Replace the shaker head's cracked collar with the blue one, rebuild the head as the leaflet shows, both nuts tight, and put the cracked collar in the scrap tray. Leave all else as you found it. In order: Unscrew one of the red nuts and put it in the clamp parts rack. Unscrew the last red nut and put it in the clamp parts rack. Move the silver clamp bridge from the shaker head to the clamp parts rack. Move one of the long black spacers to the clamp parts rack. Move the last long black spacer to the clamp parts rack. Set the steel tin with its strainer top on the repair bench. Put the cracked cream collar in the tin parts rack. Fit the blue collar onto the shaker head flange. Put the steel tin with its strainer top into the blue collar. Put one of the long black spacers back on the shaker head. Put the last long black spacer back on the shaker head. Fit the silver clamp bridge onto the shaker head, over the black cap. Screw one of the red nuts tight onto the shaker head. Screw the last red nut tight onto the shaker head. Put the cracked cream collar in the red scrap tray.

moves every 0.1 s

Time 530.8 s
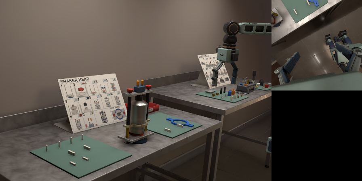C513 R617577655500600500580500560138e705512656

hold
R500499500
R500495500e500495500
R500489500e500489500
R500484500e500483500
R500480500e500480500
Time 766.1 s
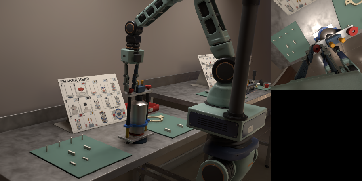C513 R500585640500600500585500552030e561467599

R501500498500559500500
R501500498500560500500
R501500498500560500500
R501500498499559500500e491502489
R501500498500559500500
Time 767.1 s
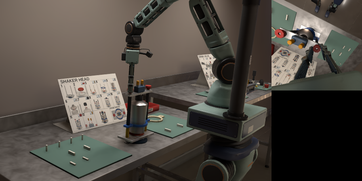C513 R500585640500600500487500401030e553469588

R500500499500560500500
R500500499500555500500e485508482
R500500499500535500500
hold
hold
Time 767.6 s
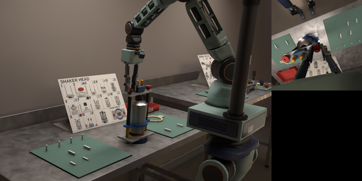C513 R500585640500600500430500428030e549471581

R500500499500500500500
hold
R500500499500497500510
R500500499500484500508
R500500500500468500500
R501500501500454500500
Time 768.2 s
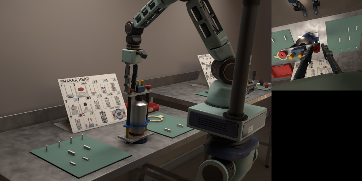C513 R500585640500600500449500414039e550470583

R500500501500445500500
R500500500500441500500
R500500500500440500500
R500500500500441500500
R500500500500440500500
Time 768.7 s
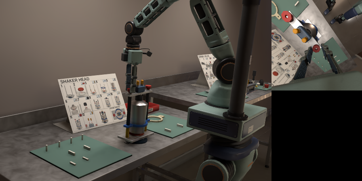C513 R500585640500600500553500415039e555468590

R500500500500441500500
R500499500499440500500
R500500500499441500500
R500500501500440500500
R501500500500441500500
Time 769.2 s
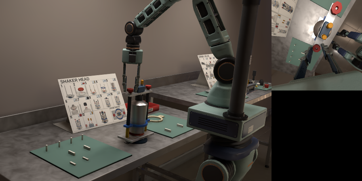C513 R500585640500600500599500511039e559467595

R500500500500441500500
R500500500500442500500e504500505
R500500500499441500500
R500500499499441500500
R500500501500440500500
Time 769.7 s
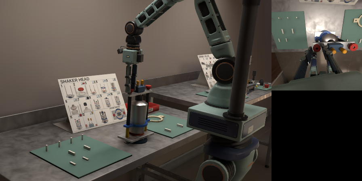C513 R500585640500600500534500594039e561467600

R500500500500440500500
R500500500500441500500
R500500500500439500500
R500500500500439500500
R500500500500441500500
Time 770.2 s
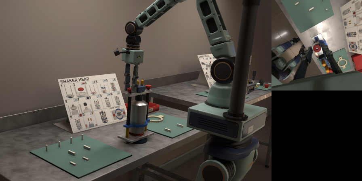C513 R500585640500600500429500571039e564466604

R500500500500441500500
R500500500499440500500
R500500500499441500500
R500500500500440500500
R500500500500440500500
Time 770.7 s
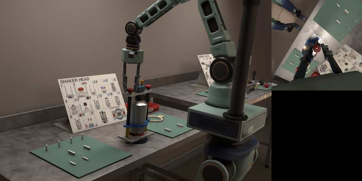C513 R500585640500600500406500467039e567467609

R500500500500445500500
R500500500500448500500
R500500500500463500500
R500500500500484501500
R500500500500496501500
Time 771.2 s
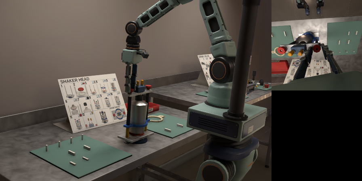C513 R500585640500600500453501412039e569468613

hold
R500500500500500500462
R500500500499510499500
R500500500499526499500
R500500499500541500500
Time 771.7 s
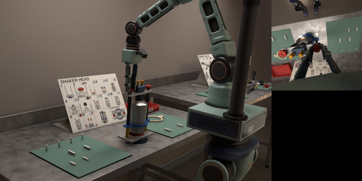C513 R500585640501600500439500421031e569468612

R500500500501552500500
R500500500500557500500
R500500500500560500500
R500500500500560500500
R501500500500559500500
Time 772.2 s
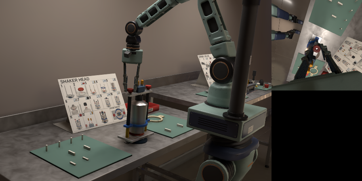C513 R500585640500600500401500514031e566467608

R501500500500560500500
R501500500500559500500
R501500500500559499500
R502500500500560499500
R502500499500559499500
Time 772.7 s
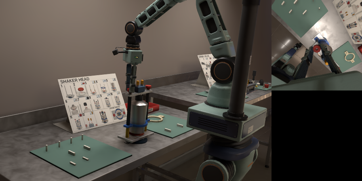C513 R500585640500600500470500595031e564467603

R502500499500560499500
R502500499500559499500
R502500499500560499500
R502500498500560499500
R502500498500559500500
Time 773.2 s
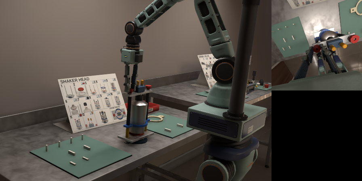C513 R500585641500600500573500569031e561467599

R502500498500560500500
R501500498500559499500
R501500498499560499500
R501500498499560500500
R501500498500560500500
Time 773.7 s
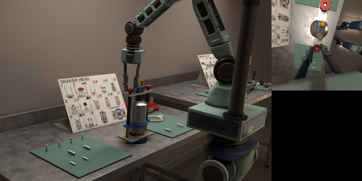C513 R500585641500600500593500463031e558467594

R500500498500559500500
R500500498500560500500
R500500498500559500500e490504486
R500500498500560500500
R500500499500559500500
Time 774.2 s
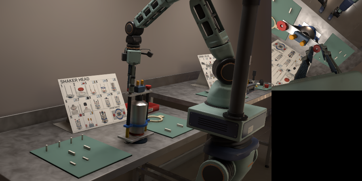C513 R501585640500600500508500400031e554469588

R500500499500559500500
R500500499500556500500
R500500499500550500500e483510480
R501501499500540499500e469521466
R500500500500530499500e461530458
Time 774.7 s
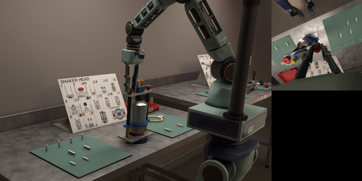C513 R501585640500600499424499435030e545474577

R499499501501519499500e468528467
R499499501501511499500e479521479
R501500500500499500500e502498502
Re509490509
hold
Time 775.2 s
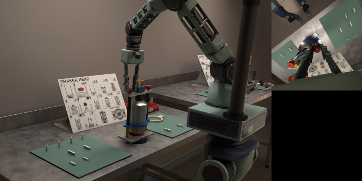C513 R501585640500600500415500447030e539480570

hold
hold
R501499500500499500512
hold
hold
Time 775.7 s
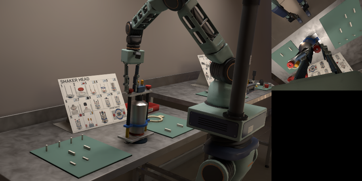C513 R501585640500600500416500446038e539479570

hold
R500500500500500500504
R500494500e499502496
R500485500e498504491
R500472500e496506486
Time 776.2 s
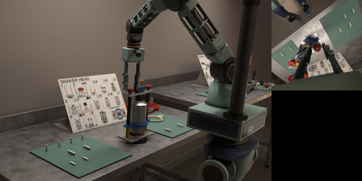C513 R501582640500600500416500446046e539480568

R500461501500498500540e495508484
R502463505500490500540e500502494
R506474510499480500540e507493508
R512486518499467500540
R515494524500456500540
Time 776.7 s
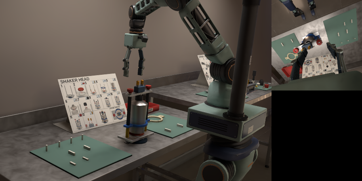C513 R503567644500600499436499423091e541478568

R515498523500455500533
R513499520500459500500
R510499515501470500500
R506499510501481501500
R503500504500490500500
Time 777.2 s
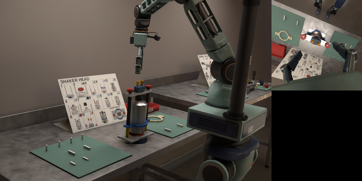C513 R509566654500600500495500400124e547472579

hold
hold
hold
R500500500
B501498500
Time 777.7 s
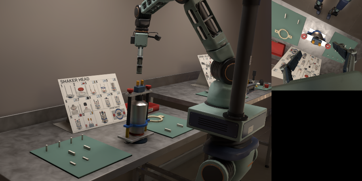C513 R510566655500600499498499400124e547472579

B502495500
B504490500
B506485500
B508481500
B510478500
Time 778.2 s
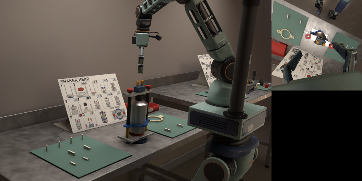C513 R511566661500600500498500400124e549472586

B511474499
B512471499
B513468500
B515466500
B516463500
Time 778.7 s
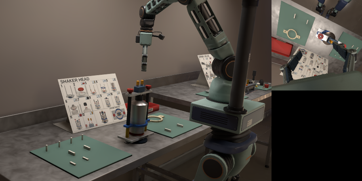C513 R516566678500600500498500400124e554472603

R500500501 B516462499
B515463499
B515463500
B516463500
B515465499
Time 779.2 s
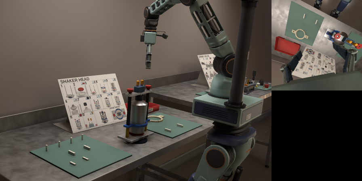C513 R523566699500600499498499400124e560472624

B514466499
B513468500
B512471500
B511474500
B510477500
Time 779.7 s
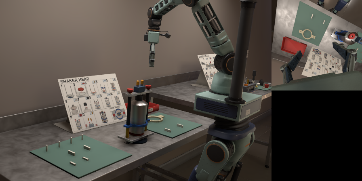C513 R528566717500600499498499400124e565472642

B508481500
B506486500
B504490500
B502495500
hold
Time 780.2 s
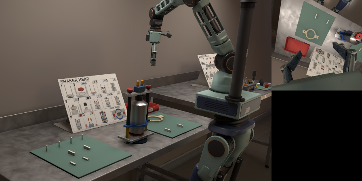C513 R530566724500600499498499400124e568472649

hold
hold
hold
R502509503
R504520506
